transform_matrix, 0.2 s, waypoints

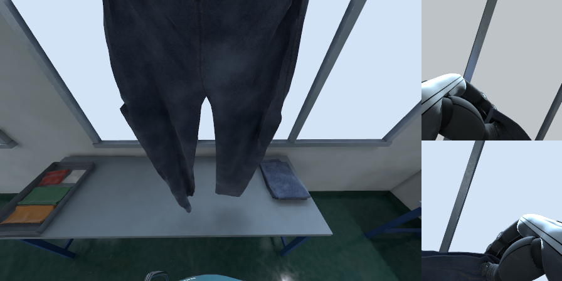R 467 -164 1094, 45 43 -78, 88 -8 47, 0, tips 15 43 122, 21 57 125, 4 56 124. L 467 172 1093, 20 -89 -41, -97 -14 -18, 0, tips 15 -42 122, 20 -55 125, 4 -55 125. Base. Head 0 40. Camera 93 2 1014, 77 0 -64, 0 -100 0
right matrix: -0.143 0.879 0.454 0.467 0.899 -0.076 0.431 -0.164 0.413 0.470 -0.780 1.094; gripper: 0.000; thumb: 0.015 0.043 0.122; index: 0.021 0.057 0.125; middle: 0.004 0.056 0.124
left matrix: -0.099 -0.975 0.199 0.467 -0.438 -0.137 -0.889 0.172 0.894 -0.176 -0.413 1.093; gripper: 0.000; thumb: 0.015 -0.042 0.122; index: 0.020 -0.055 0.125; middle: 0.004 -0.055 0.125
base: 0.000 0.000 0.000
head: 0.000 0.699

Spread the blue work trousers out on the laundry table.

right matrix: -0.142 0.880 0.454 0.470 0.899 -0.077 0.432 -0.167 0.415 0.469 -0.779 1.094; thumb: 0.018 0.064 0.112; index: 0.020 0.040 0.118; middle: 0.005 0.049 0.121
left matrix: -0.098 -0.975 0.199 0.470 -0.440 -0.137 -0.888 0.170 0.893 -0.174 -0.415 1.093; thumb: 0.018 -0.065 0.111; index: 0.020 -0.038 0.117; middle: 0.005 -0.048 0.121
base: -0.029 0.017 -0.001
